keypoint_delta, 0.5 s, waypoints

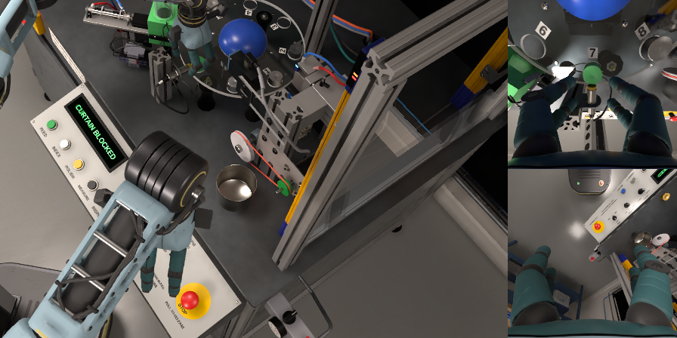R -29 745 259, 0 100 0, 14 0 99, 112, tips 19 -66 131, 19 66 131, -19 66 131, -19 -66 131. L -23 1009 789, 0 100 0, 60 0 -80, 45, tips 19 31 132, 19 -31 131, -19 -31 131, -19 31 131. Camera 1166, 11 89 45, 99 -12 0

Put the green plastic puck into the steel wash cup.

R500500500500500500500500500 L501524500502501497496501504t500500500i500500500m500500500r500500500
